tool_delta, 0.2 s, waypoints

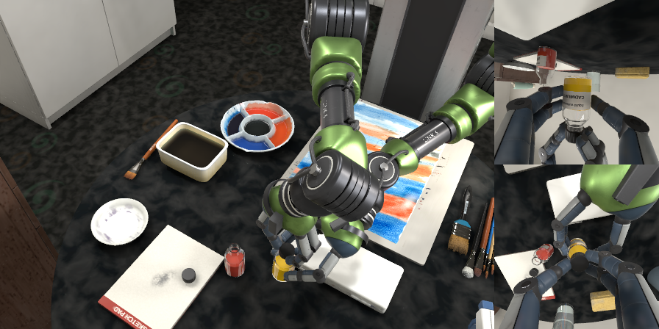R 65 686 415, 0 100 0, 79 0 -61, 18, tips 0 -16 145, 12 21 147, -12 19 146. L 69 738 415, -87 34 -34, 37 0 -93, 31, tips 0 25 144, 12 -24 146, -12 -23 145. Camera 835, 0 75 66, 100 0 0

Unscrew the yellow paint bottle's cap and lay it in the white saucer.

R500500500500500477485t500510496i500490497m500490497 L500500500500500500485t500467484i500531486m500529487
